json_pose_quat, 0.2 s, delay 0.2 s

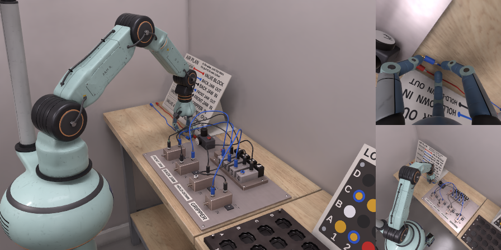R 551 160 23, 0 3 -100, -3 100 3, 33, tips 0 -43 147, 13 7 147, -13 8 146. Camera -279 -1015 755, 53 73 -44, 81 -59 -2
{"arm": {"position": [0.551, 0.160, 0.023], "rotation": [0.001, 0.013, -1.000, -0.017], "gripper": 0.033, "thumb": [0.000, -0.043, 0.147], "index": [0.013, 0.007, 0.147], "middle": [-0.013, 0.008, 0.146]}}

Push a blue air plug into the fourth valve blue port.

{"arm": {"position": [0.551, 0.158, 0.019], "rotation": [-0.002, 0.004, -1.000, -0.014], "thumb": [0.000, -0.042, 0.147]}}
